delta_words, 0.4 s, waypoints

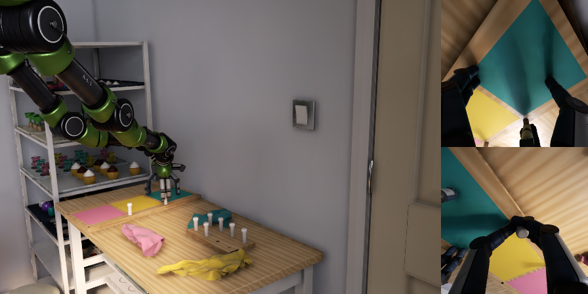R -234 555 1655, 0 100 1, 20 1 -98, 0, tips 0 -3 144, 12 3 144, -12 15 145. L -257 570 1769, 1 100 1, 99 0 -13, 111, tips 0 62 146, 12 -66 146, -12 -66 145. Base. Camera 1383, -1 21 98, 100 3 0

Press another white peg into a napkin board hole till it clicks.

R right 2 down 1 tipaway 0t500518490i500490496m500487495 L left 6 down 27 near 3 tipaway 0 close 2t500502500i500503502m500504501 B500500500
